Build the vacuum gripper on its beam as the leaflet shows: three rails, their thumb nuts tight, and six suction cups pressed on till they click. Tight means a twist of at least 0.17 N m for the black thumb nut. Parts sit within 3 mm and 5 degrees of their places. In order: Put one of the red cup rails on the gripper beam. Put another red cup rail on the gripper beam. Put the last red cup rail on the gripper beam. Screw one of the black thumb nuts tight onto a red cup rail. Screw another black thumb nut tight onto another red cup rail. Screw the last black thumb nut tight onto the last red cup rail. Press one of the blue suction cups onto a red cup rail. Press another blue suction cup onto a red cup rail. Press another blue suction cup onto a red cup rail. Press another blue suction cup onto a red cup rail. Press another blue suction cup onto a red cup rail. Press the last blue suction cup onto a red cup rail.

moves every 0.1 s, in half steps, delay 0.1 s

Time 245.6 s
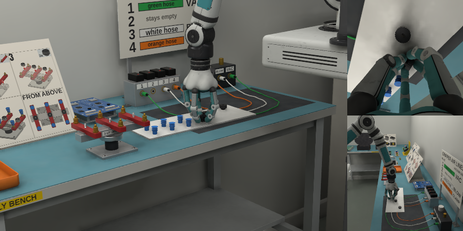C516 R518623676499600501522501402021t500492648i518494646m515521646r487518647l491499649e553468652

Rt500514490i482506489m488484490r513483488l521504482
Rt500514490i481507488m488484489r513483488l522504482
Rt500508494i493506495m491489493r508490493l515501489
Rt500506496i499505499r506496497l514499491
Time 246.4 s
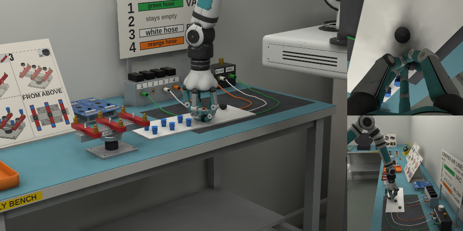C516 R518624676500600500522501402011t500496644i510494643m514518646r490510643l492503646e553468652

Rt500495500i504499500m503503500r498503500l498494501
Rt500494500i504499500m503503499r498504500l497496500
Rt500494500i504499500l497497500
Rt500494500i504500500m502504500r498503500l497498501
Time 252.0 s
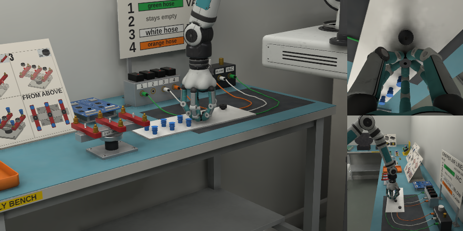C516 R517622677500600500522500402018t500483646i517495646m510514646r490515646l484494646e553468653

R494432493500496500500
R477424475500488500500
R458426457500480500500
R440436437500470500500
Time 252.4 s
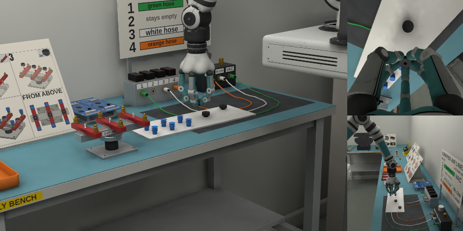C516 R514609675500600500526500404018t500483646i517495646m510514646r490515646l484494646e559459646

R425448425500462500500m490483489r511482488l519508488
R419460419498460499500
R418470416498458499500
R416476416500458500500
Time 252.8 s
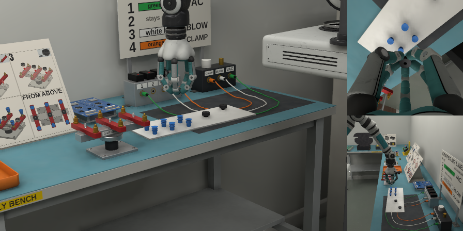C516 R498597659500600500551500414018t500483646i517495646m510514646r490514646l484495646e558455635

R416482416499458502500
R417486414497458501500
R417490414497458501500
R414494415499458502500
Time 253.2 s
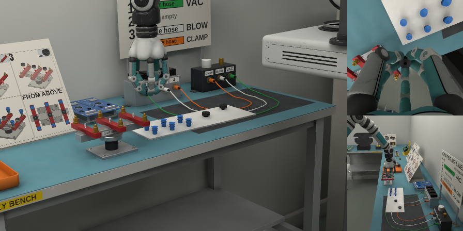C516 R479593640501600500576500435018t500483646i517495646m510514646r490514646l484495646e550459626

R414498415499458502500
R415502413499458502500
R419504415499460502500
R424508423497468501500
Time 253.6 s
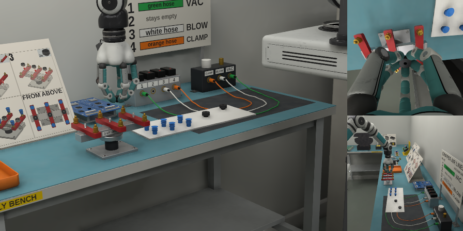C516 R461593623500600500591500460018t500483646i517495646m510514646r490514646l484495646e540469617

R435512433497478501500
R454512451499488502500
R471510468499494502500
R486504486
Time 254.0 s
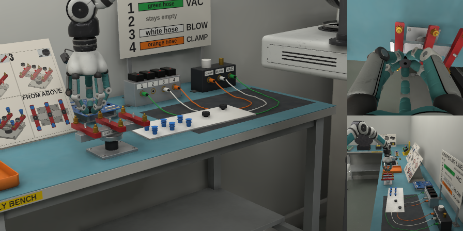C516 R444596606501600500598499481018t500483646i517495646m510514646r490514646l484495646e532482610

hold
hold
R504496500
hold
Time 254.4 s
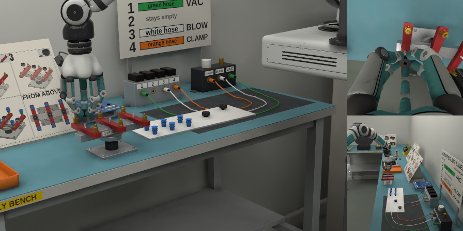C516 R441597604500600500598499482018t500483646i517495646m510514646r490514646l484495646e531484609

hold
R502510501
R501520503502502501500
R501520503
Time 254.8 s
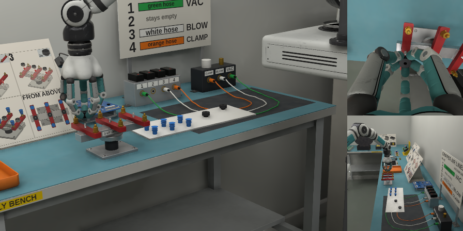C516 R442599604500600500598499482018t500483646i517495646m510514646r490514646l484495646e530484609

R500512500
R503510499
R504510500
R504508500
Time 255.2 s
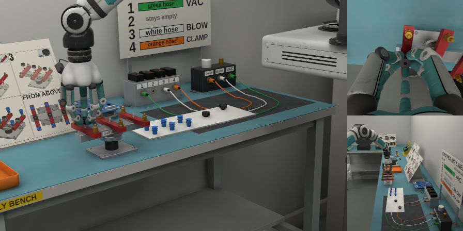C516 R441602604500600500598500481018t500483646i517495646m510514646r490514646l484495646e529487609

R504508501
hold
hold
R502498501500516500500t500513493i481505488m490484489r509482488l518508488
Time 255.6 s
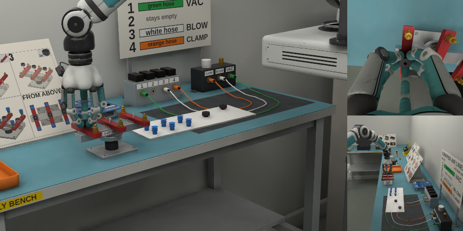C516 R441604604500600500598500481018t500483646i517495646m510514646r490515646l484495646e529488609

R502498501500534500500t500511494i482504490m491486491r508483490l517508490
R502498501500550500500t500510495i483504491m491487492r508484491l516507491
R502498501500566500500i484504491m492488492r508485491l515506491
R504500501499584502500i485505491r508486491
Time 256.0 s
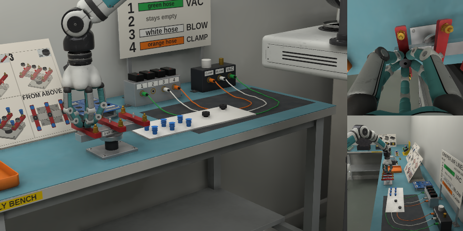C516 R441604604501600500588500453019t500483646i517494646m511514646r489515646l484496646e529488609

R504500501499598502500t500509496i485505492m492488493r507486492l514505492
R504500501500602500500i486505492m492489493
R504500500500604500500
R504500500500604500500l513505492
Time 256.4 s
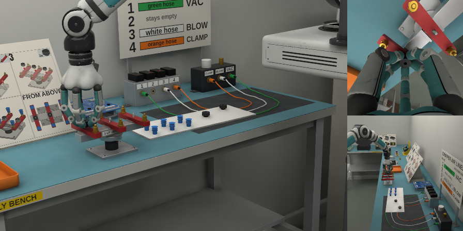C516 R441604604500600500533500406019t500483646i517494646m511514646r489515646l484495646e529488609

R504500500500604500500r507487492
R504500500500604500500
R504500500500604500500
R504500500500602500500
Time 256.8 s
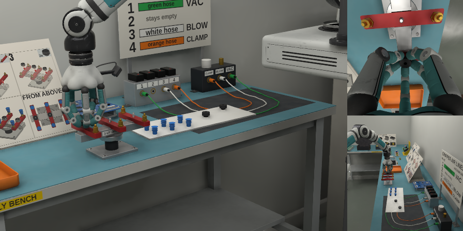C516 R441604604500600500456500410019t500483646i517494646m511514646r489515646l484495646e529488609

R504500500500602500500m492490493l513504492
R503500499500604500500
R503500499500604500500
R503500499499604502500
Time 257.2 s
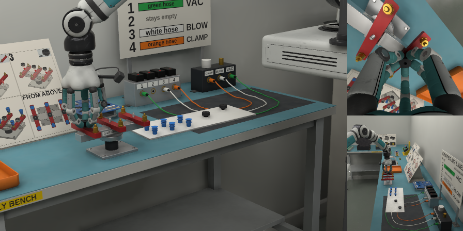C516 R441604604500600500405500469019t500483646i517494646m510514646r489514646l484495646e529488609

R503500499499604502500
R503498499500604500500
R503498499500604500500
R503500499499602502500
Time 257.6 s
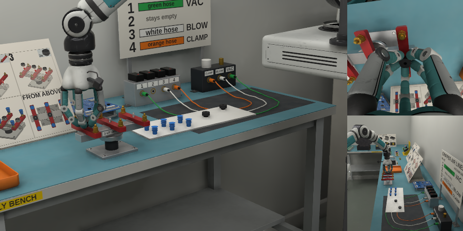C516 R441604604500600501407500537019t500483646i517494646m510514646r489514646l483494646e529488609

R503500499499602502500
R503498499500604500500i487504493m494490494l513505493
R503500499500604500500
R503500499500602500500
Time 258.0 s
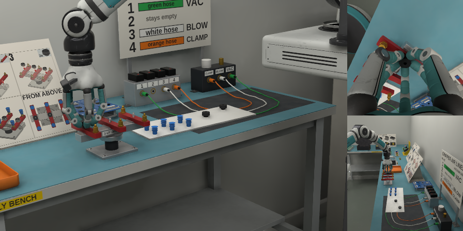C516 R441604604500600500462500592019t500483646i517494646m510515646r489514646l483494646e529488609

R503498499499602502500
R503500499499604502500
R502500501500604500500
R502498501500602500500
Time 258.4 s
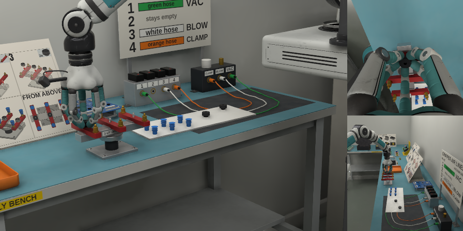C516 R441604604500600500548500588019t500483646i517494646m510515646r489514646l483495646e529488609

R502500501502600501500
R502500501500582500500
R503498499500560500500
R503500499500532500500
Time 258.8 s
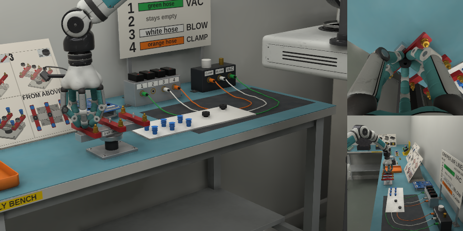C516 R441604604500600500592500538019t500483646i517494646m510515646r489515646l483495646e529488609

R503500499500510500500
hold
hold
R502500501500494500500t500505498i493502497m496495498r504493497l506502497
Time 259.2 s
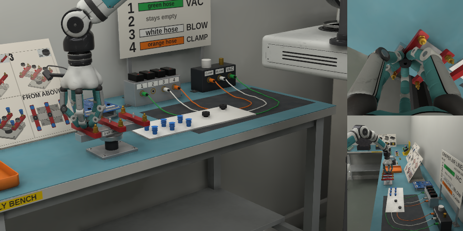C516 R441604604501600500596499529019t500483646i517494646m511515646r489515646l484495646e529488609

R502500501500490500500t500499500i499500500m500499500r500499500l501500500
R502500501500482500500i501500500m501500500r499500500l499500500
R504500500500472500500t500499500r500500499
R504500500500454500500i501499499m501500499r500500499l499500499
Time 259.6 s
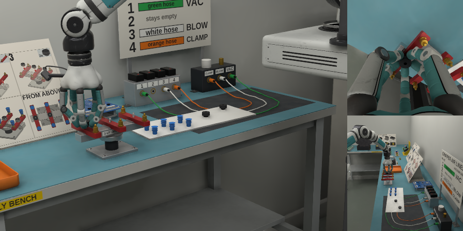C516 R441604604501600500592499539022t500482647i518494647m511516647r488516647l482494647e528489609

R504498500499436502500t500499499m501500499r500501499
R504496501499418502500t500496500i503498500m502503499r498503500l496499500
R504496501500404500500t500495500i503499500m502503500r498504500l497499500
R503496499500398500500t500497500m501502500r499502500
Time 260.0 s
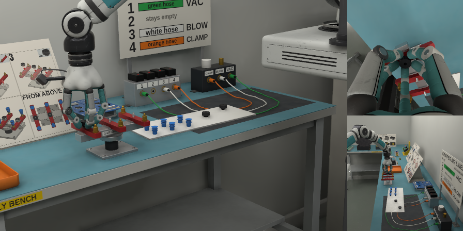C516 R441604604500600500559500581027t500479646i520493646m513518646r487517646l480494646e529488609

R503498499500396500500
R504498501500396500500
R504496501500396500500
R503496499500398500500m500500501l499500501
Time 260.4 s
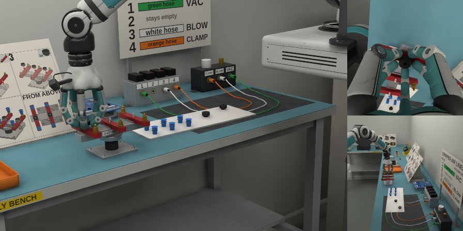C516 R441604604500600500493500600030t500477646i522493646m513519646r486519646l479493646e529488609

R503496499500398500500i501500501
R504498501500396500500
R504498501500396500500
R503496499500396500500
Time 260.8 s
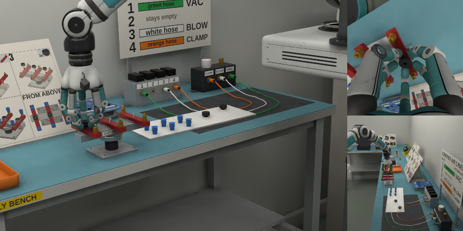C516 R441604604500600500418500557030t500477646i523493647m514519647r486519646l477493647e529488609

R503496499500396500500
R503496499500398500500
R504496501500398500500
R502496501500396500500
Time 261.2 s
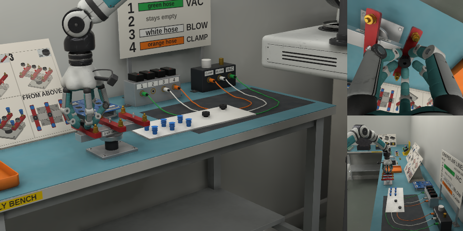C516 R441604604500600500402500481030t500477646i523493647m513519647r486519646l477493647e529488609

R502498501500396500500
R504498500500396500500
R504498500500396500500
R503496499500398500500
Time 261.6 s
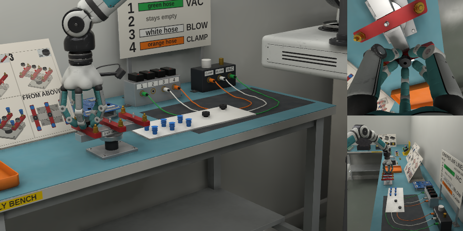C516 R441604604500600500445500416030t500477646i523493647m513519647r486519646l477493647e529488609

R503496499502398501500
R504498500502396501500
R504498500500396500500
R502496501500396500500
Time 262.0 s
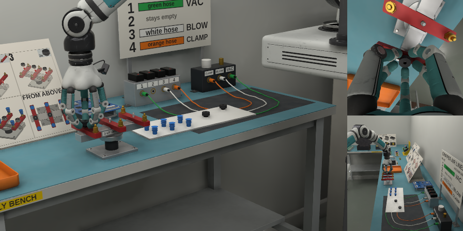C516 R441604604500600500521500402030t500477646i523493647m513519647r486519646l477493647e529488609

R502496501500396500500
R504498501500398500500
R504498500500400500500
R504496500500418500500
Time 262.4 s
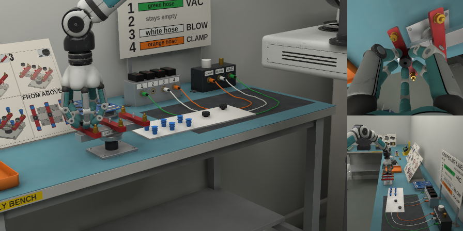C516 R441604604500600500585500447030t500477646i523493647m513519647r486519646l477493647e529488609

R503496499500440500500
R502498501500468500500
hold
hold
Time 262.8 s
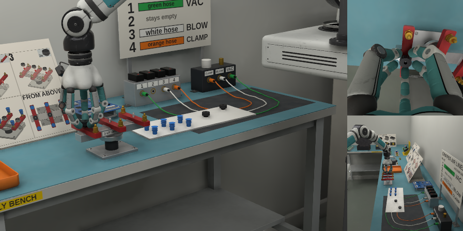C516 R441604604500600500598500482030t500477646i523493647m513519647r486519646l477493647e529488609

hold
R504496500500506500500t500503501i496501500m498497500r502498501l504501500
R504496500500512500500t500504501i494502500m497495500r503497501l505501500
R503498499499524502500t500505500r503496500l506502500
R503498499499538502500t500506499i494502499m497495499r504495499l506502499
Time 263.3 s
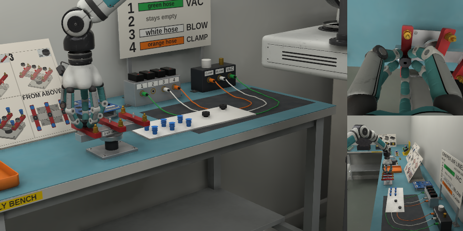C516 R441604604500600500597500477026t500479647i520493647m512517647r487518647l480494647e529488609

R504496501500554500500t500502499i499500499m499499499r504495499l506502499
R504498501500568500500t500503499i495502498m497496498r502497498l504501498
R504498500500584500500t500506497i490504495m493492495r505492495l509502495
R504498500500596500500t500510495i485506492m490488492r507489492l513503492
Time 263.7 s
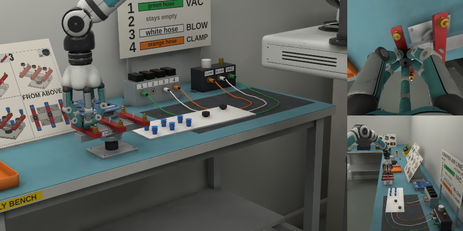C516 R441604604500600500581500441021t500481647i518494647m512515647r489515648l483495648e529488609

R503498499500600500500t500511494i485506491r508488492l514504491
R503496499500602500500r508489493l514504492
R504496500500602500500i486505492
R504496500500602500500
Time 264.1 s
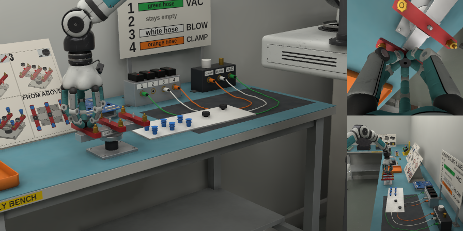C516 R441604604500600500518500402019t500482647i517495647m511514647r489514646l484495646e529488609

R503496499500602500500
R503496499500602500500
R503496499501602503500
R503496499501602503500i486504492r509490493
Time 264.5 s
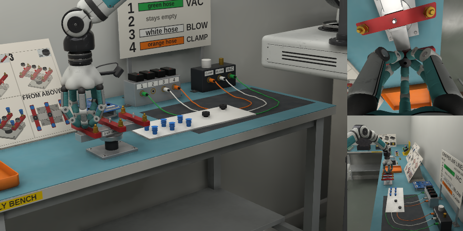C516 R441604604500600500443500418019t500482647i517495647m511514647r489514646l484495646e529488609

R503496499500602500500
R503496499498602499500
R503496499499602502500
R503496499499602502500
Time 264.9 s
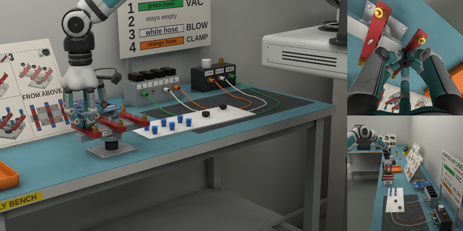C516 R441604604500600500402500482019t500482647i517494647m511514647r489514646l484495646e529488609

R503496499500602500500
R503496499500602500500
R503496499499602502500
R503496499499602502500
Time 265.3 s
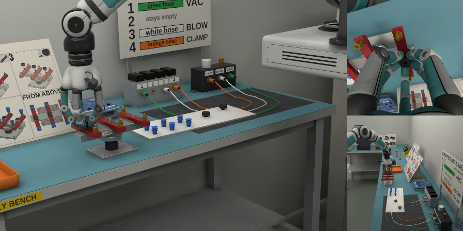C516 R441604604500600500418500557019t500482647i517494647m511514647r489514646l483495646e529488609

R502496501500602500500
R502496501500602500500
R502496501499602502500
R503496499499602502500
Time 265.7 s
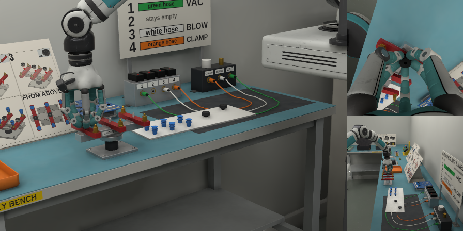C516 R441604604500600500482500598019t500482646i517494647m511514647r489514647l483495646e529488609

R503496499500602500500
R502496501500602500500
R502496501500602500500
R502496501500598500500r509490493l514502493
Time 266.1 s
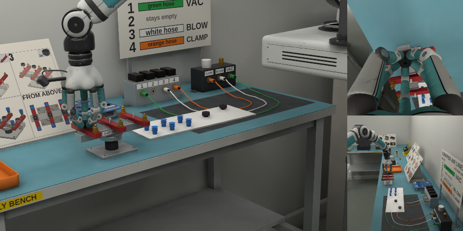C516 R441604604500600500557500582019t500482646i517494647m511514647r489515647l483495646e529488609

R503496499502580501500
R503496499502560501500
R504496501499532502500
R504496501499510502500
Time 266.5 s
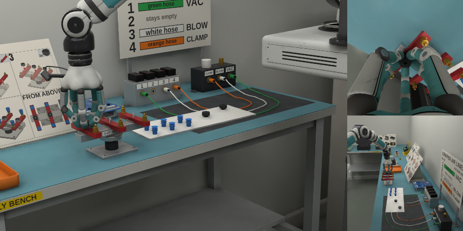C516 R441604604500600501594499534019t500483646i517494647m511514647r490515647l484495646e529488609

hold
Rt500508496i488503494m491491494r508491494l512502494
Rt500507496i490502495m492493495r507493495l510501495
hold
Ri490503495l510502495
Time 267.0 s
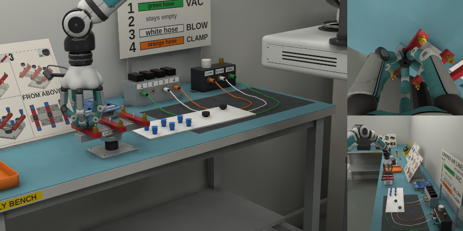C516 R441604604500600500596500530020t500482646i517494647m511514647r490515647l484494647e529488609

R502494501m493492495
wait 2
R502494501500496500500t500504499i495501498m496496498r503496498l505501498
R502494501500492500500t500499500i499500500m499500500r500499500l501500500
R504494501500484500500i501500500m501500500r500501500l499500500
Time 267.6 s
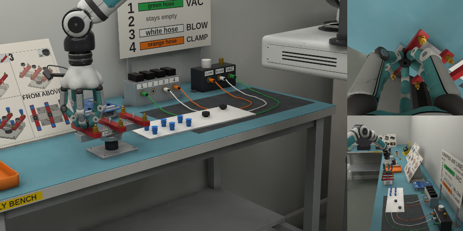C516 R441604604500600500595500531020t500482647i517494647m511515647r489515647l483494647e529488609

R504496501500474500500m501500499
R503496499500456500500t500499499i501499499m501500499r500501499l500500499
R504498500500436500500m501501499l500500499
R504498500500418500500t500496500i504498500m503504500r498503499l497499499
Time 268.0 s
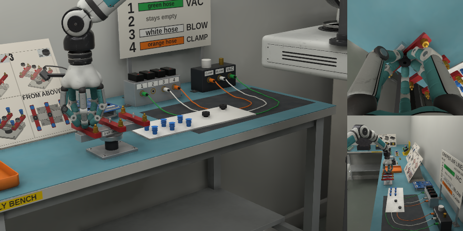C516 R441604604500600500586500551023t500481646i519494647m512516647r488517647l481493648e529488609

R504498501500404500500t500497500m502503500r498503500l496499499
R502498501500398500500
R503498499500398500500t500499500r499501500l498500500
R504498500500396500500
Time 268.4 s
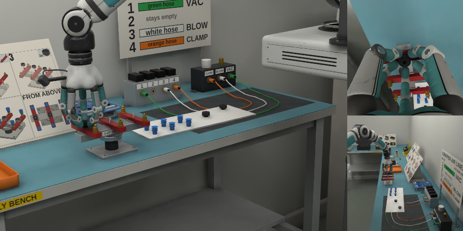C516 R441604604500600500533500594030t500477646i522492647m514519647r486519646l478493646e529488609

R504498500500396500500
R504496501500396500500
R502496501500396500500
R503498499500398500500
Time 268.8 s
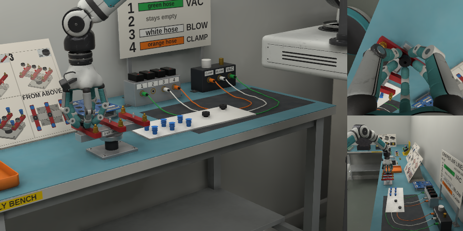C516 R441604604500600500455500589031t500477646i522492647m514519647r486519646l477493646e529487609

R503498499500398500500
R504498500500396500500
R504496501500396500500
R502496501500398500500
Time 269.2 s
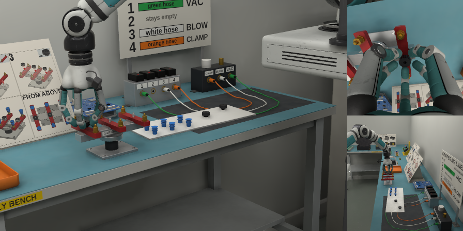C516 R441604604500600500405500531031t500477646i522492647m514519647r486519646l477493646e529487609

R503498499500398500500
R504498500500396500500
R504498500500396500500
R502496501502396501500
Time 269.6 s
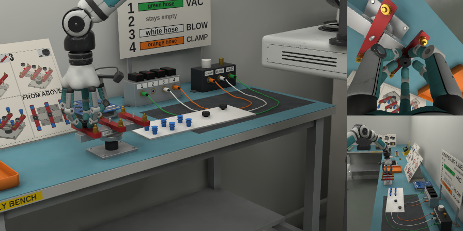C516 R441604604500600500412500453031t500477646i522492647m514519647r486519646l477493646e529487609

R502496501502396501500
R503496499500398500500
R504498500500398500500
R504498500500396500500
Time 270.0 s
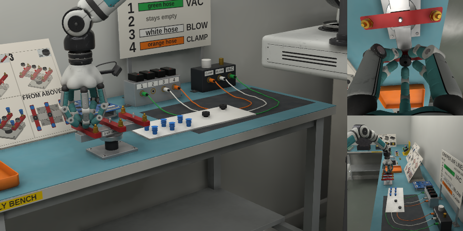C516 R441604604500600500471500404031t500477646i522492647m514519647r486519646l477493646e529487609

R503498499500396500500
R502498501500396500500
R504498501500396500500
R504496500500398500500
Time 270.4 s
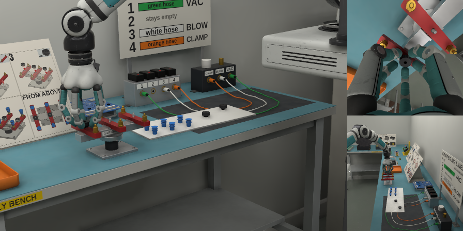C516 R441604604500600500549500413031t500477646i522492647m514519647r486519646l477493646e529488609

R504496500502402501500
R503498499502418501500
R503498499500440500500
R504498501500468500500
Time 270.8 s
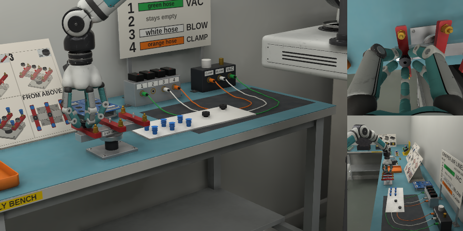C516 R441604604500600501594500467031t500477646i522492647m514519647r486519646l477493646e529488609

R504496501500490500500
hold
hold
hold
